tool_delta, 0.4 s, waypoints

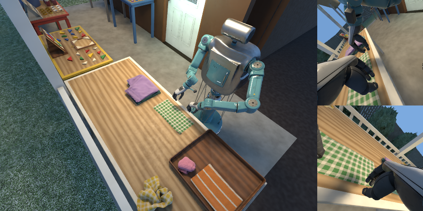R 215 1096 988, -1 100 0, -97 -1 -24, 17, tips 15 31 124, 21 63 126, 4 63 126. L 325 1097 850, -1 100 1, 76 2 -65, 17, tips 15 -31 124, 21 -62 125, 4 -63 125. Base. Camera 1970, 3 77 64, 100 -4 0

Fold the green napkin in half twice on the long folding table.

R500500500500500500501t500500500i500500500m500500500 L500500500500500500501t500500500i500500500m500500500 B527499500
